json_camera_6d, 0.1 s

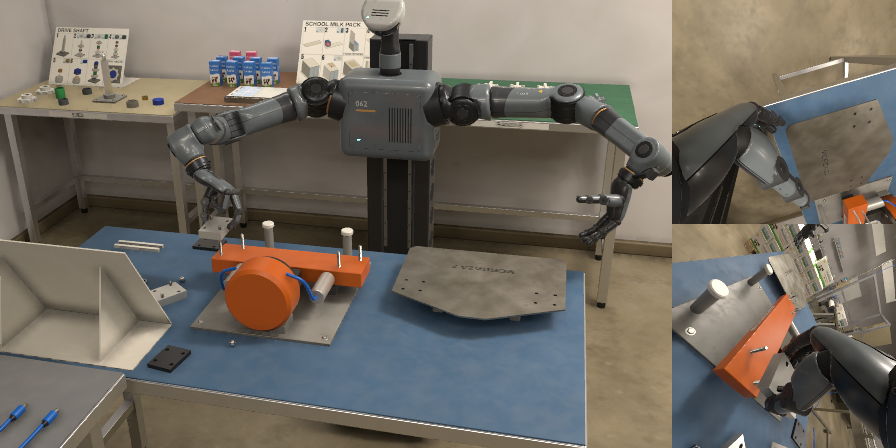R -291 -3 2012, -7 100 4, 96 8 -26, 54, tips 17 8 124, 26 78 125, 6 78 125, -13 42 57. L 617 -10 1979, -95 32 -2, -29 -86 -43, 96, tips 17 13 122, 29 -106 123, 6 -107 125, -18 -107 121. Base. Camera 990, -3 -91 -41
{"right": {"position": [-0.291, -0.003, 2.012], "rotation": [0.263, -0.017, 0.965, 0.962, 0.075, -0.261], "gripper": 0.054, "thumb": [0.017, 0.008, 0.124], "index": [0.026, 0.078, 0.125], "middle": [0.006, 0.078, 0.125], "ring": [-0.013, 0.042, 0.057]}, "left": {"position": [0.617, -0.010, 1.979], "rotation": [0.153, 0.401, -0.903, -0.287, -0.857, -0.429], "gripper": 0.096, "thumb": [0.017, 0.013, 0.122], "index": [0.029, -0.106, 0.123], "middle": [0.006, -0.107, 0.125], "ring": [-0.018, -0.107, 0.121]}, "base": [0.000, 0.000, 0.000]}

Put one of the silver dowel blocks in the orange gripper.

{"right": {"position": [-0.268, 0.006, 2.008], "rotation": [0.262, -0.015, 0.965, 0.963, 0.073, -0.260], "gripper": 0.039, "thumb": [0.020, 0.040, 0.119], "index": [0.025, 0.064, 0.122], "middle": [0.006, 0.062, 0.120], "ring": [-0.013, 0.041, 0.058]}, "left": {"position": [0.617, -0.010, 1.979], "rotation": [0.153, 0.401, -0.903, -0.286, -0.857, -0.429], "gripper": 0.096, "thumb": [0.017, 0.013, 0.122], "index": [0.029, -0.106, 0.124], "middle": [0.006, -0.107, 0.125], "ring": [-0.018, -0.107, 0.121]}, "base": [0.000, 0.000, 0.000]}
